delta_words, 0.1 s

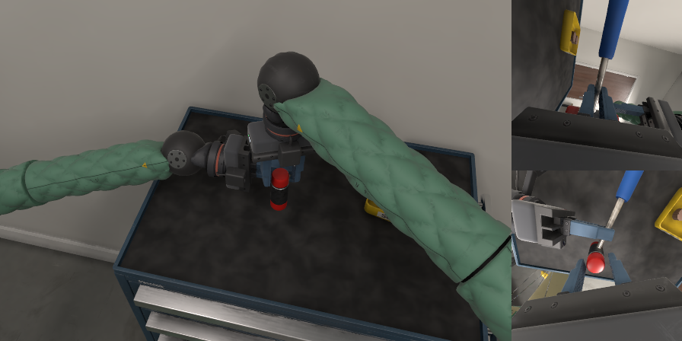R 45 650 524, -1 100 0, 98 1 20, 42. L 64 692 566, 97 0 -23, 0 -100 1, 10. Camera 817, 0 77 64, 100 0 0

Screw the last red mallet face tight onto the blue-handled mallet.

R right 0 tipaway 0 close 38 L up 1 tipaway 0 close 10
